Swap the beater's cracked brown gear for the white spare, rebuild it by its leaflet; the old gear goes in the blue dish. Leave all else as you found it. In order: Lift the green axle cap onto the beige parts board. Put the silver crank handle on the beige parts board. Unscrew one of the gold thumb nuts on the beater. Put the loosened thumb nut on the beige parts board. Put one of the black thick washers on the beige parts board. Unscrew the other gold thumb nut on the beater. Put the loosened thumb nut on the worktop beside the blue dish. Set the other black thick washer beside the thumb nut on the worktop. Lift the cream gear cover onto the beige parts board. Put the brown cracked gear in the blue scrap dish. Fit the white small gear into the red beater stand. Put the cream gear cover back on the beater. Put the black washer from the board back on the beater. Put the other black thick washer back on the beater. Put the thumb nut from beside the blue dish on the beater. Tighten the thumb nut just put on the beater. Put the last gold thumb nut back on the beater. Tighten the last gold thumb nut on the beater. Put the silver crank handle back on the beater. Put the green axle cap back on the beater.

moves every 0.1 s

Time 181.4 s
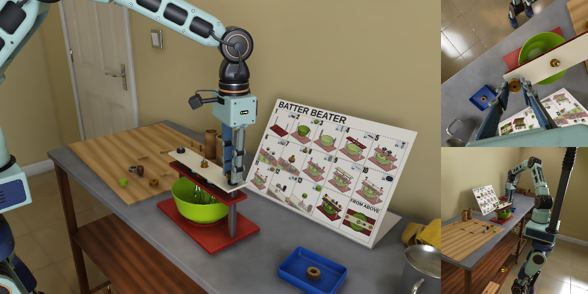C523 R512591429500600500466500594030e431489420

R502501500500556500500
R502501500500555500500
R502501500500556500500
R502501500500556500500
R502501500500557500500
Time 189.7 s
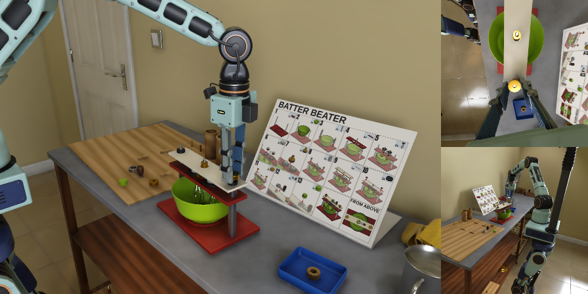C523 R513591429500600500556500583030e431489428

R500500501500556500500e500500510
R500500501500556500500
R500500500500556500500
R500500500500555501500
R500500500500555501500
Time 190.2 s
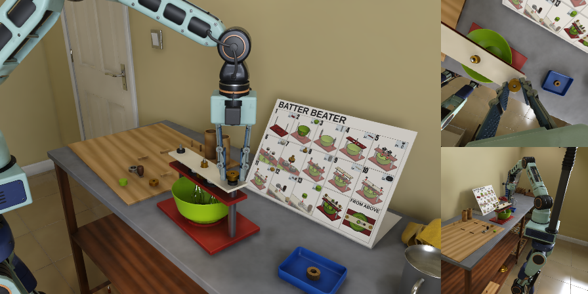C523 R513591429500600500600500493030e431489435

R500500500499555501500
R500500500499554501500
R500500500500555501500
R500500500500556501500
R500500500500554501500
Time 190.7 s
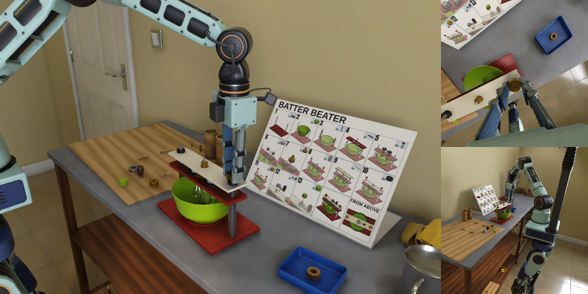C523 R513591429500600500536500407030e431491443

R500500501500542501500
R500500501500528501514e501501504
R500500501500514500513
R500500500500505500500
hold
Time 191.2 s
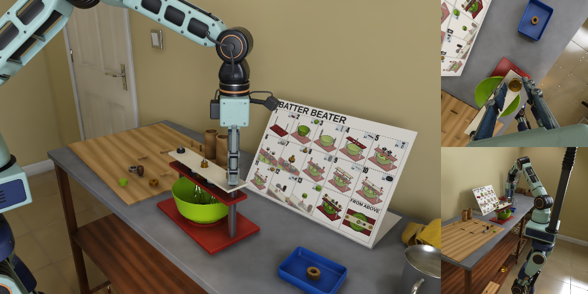C523 R513591429500600500500500400043e431491445

hold
hold
hold
R500500500500476500500
R500500500500453500500
R500499500500445500500
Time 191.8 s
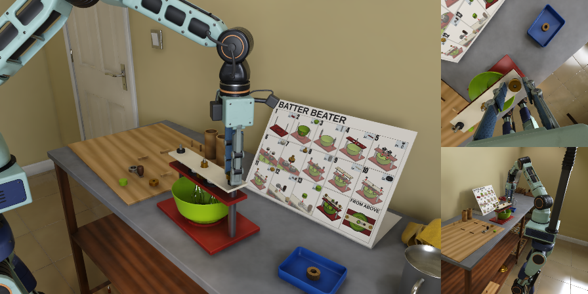C523 R513591429500600500533500406043e431491443

R500500500500444500500
R500500500501444500500
R500500500501444500500
R500500500500445499500
R500500500500444499500
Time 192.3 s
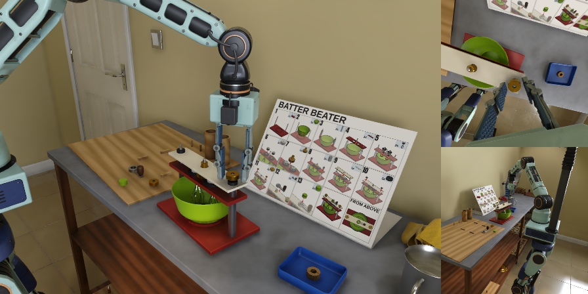C523 R513591429500600500596500472043e431489436

R500500500501445500500
R500500500501446500500e500499483
R500500500500446500500
R499500500500445500500
R500500500500444500500
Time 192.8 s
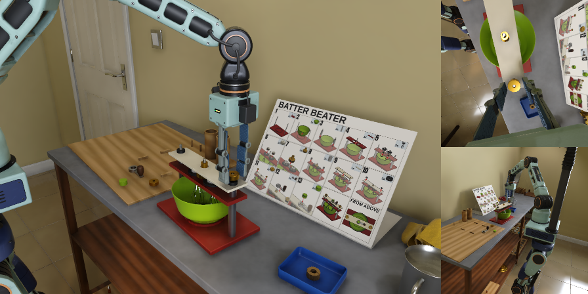C523 R513591429500600500566500575043e431489429

R500500499500444500500
R500500500501446500500
R500500501501445500500
R500500500500444499500
R500500500500444499500e500503483
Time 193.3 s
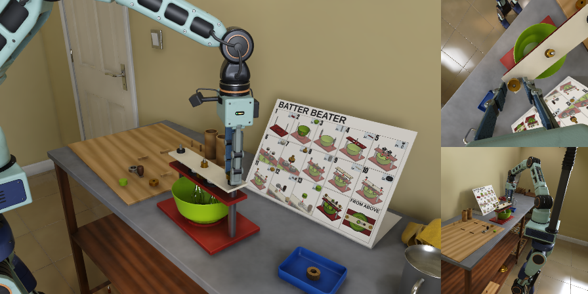C523 R513591429500600500478500598043e431489422

R500500500500444500500
R500501499500446500500
R500500500500445500500
R500500500500445500500
R500500500501444500500
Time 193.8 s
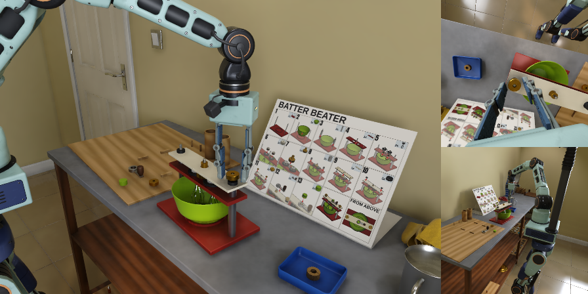C523 R513591429500600500405500531043e432491414

R500501500501444500500
R500500500500445499500
R500500500500444499500
R500500500500445500500e502507484
R500500500500445500500
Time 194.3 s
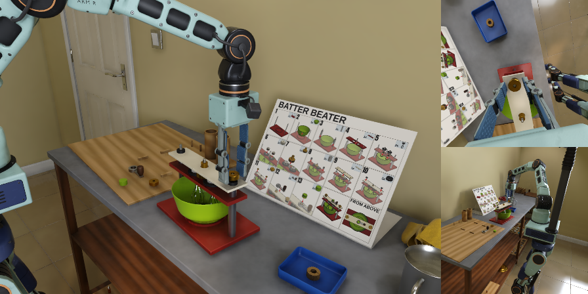C523 R513591429500600500433500426043e433494406

R500500500500444500500
R499500500500447500500
R500500500501459500500
R500501500501473500500
R500500500500486500500
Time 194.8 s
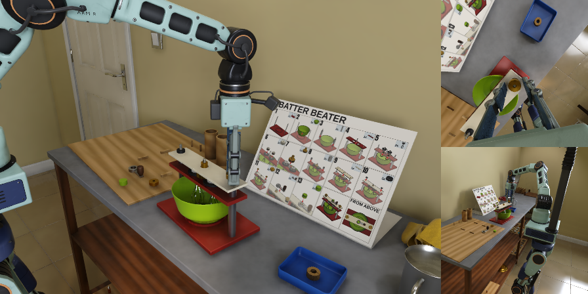C523 R513591429500600500510500401043e433497401

hold
hold
R500500500500500500460
R500500500500500500460
R500500500500500500460
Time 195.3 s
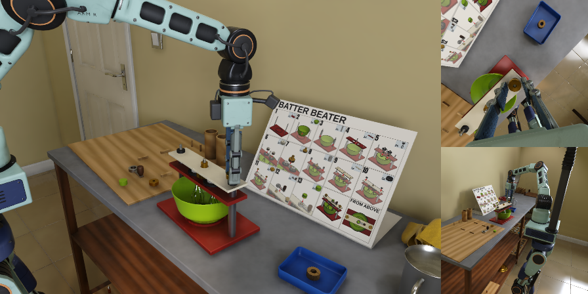C523 R513591429500600500515500401032e433497401

hold
hold
hold
hold
hold
R500500501500523500500
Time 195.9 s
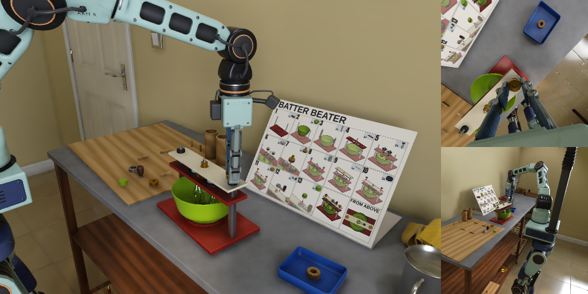C523 R513591429500600500515500401030e433497401

R500500501500547500500
R500500501500556500500e498493511
R500500501500555500500
R500500501500555501500
R500500501500556501500
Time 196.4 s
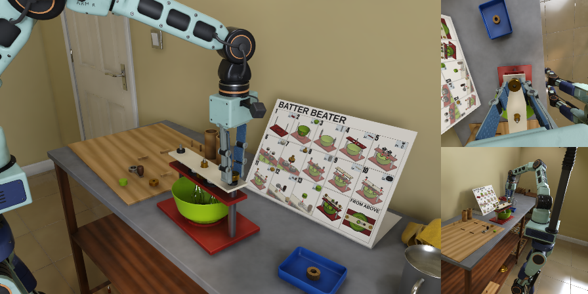C523 R513591429500600501428500431030e432494406

R500500501499556501500
R500500501499555501500
R500500501499555501500
R500500501500556501500
R500500501500555501500e500498511
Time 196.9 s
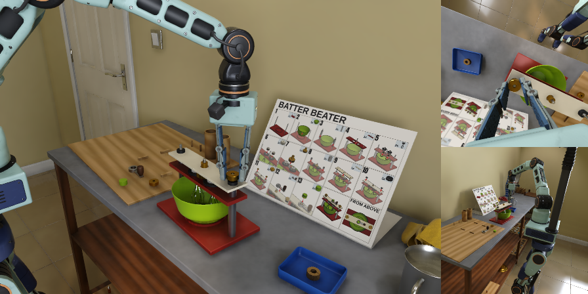C523 R513591429500600500404500529030e431490415

R500500501500555501500
R500500501500555501500
R500500501500556501500
R500500501500555501500
R500500501500555501500
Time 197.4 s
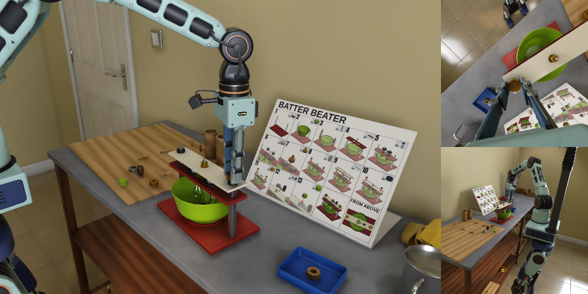C523 R513591429500600500476500597030e431489422

R500500501500556501500
R500500501500556500500
R500500501500555500500e500499511
R500500501500555501500
R500500501500556501500
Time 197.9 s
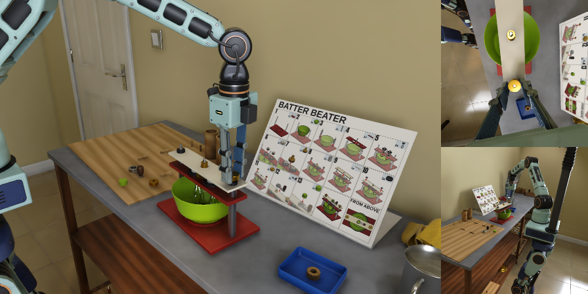C523 R513591429500600500565500576030e431489429

R500500501499555500500
R500500501499555500500
R500500501499555501500
R500500500500556501500
R500500500500555501500
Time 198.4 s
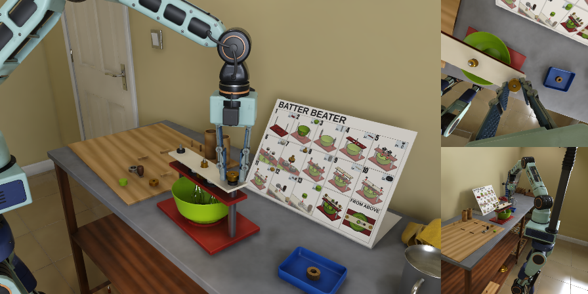C523 R513591429500600500596500473030e431489437

R500500500500556501500e501503511
R500500501499555501500
R500500501499556501500
R500500500500552501500
R500500500500541500500
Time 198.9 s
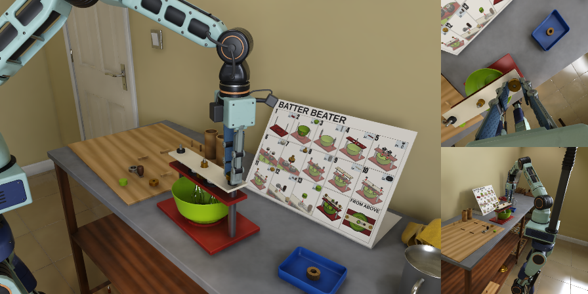C523 R513591429500600500535500406030e431491444

R500500500500528500514
R500500500500515500513
R500500500
hold
hold
hold
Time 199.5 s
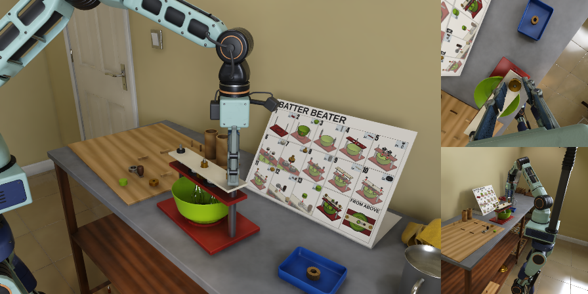C523 R513591429500600500500500400043e431492446

hold
R500500500500477500500
R500500500500454500500
R500499499500444500500
R500500500500445500500e499495483
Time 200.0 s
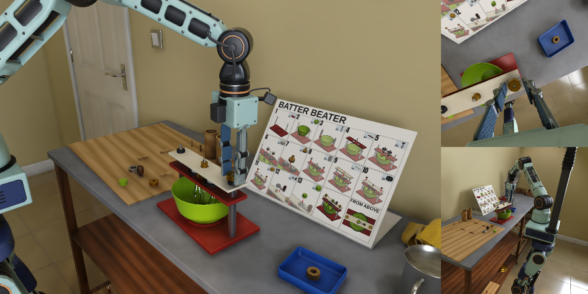C523 R513591429500600500561500421043e431491442

R500500501501445500500
R500500500501445500500
R500500499501445499500
R500500500500445499500
R500500500500444500500
